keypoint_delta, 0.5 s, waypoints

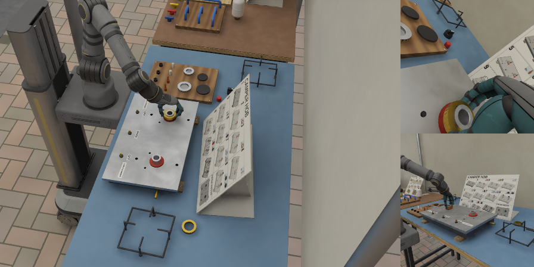R -80 1165 1103, 0 100 1, 99 0 12, 39, tips 12 12 104, 20 63 105, 5 63 105. Base. Camera 1229, 2 76 65, 100 -3 0

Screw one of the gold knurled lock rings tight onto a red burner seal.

R499501501519501525481501472t504525495i499487498m500487496
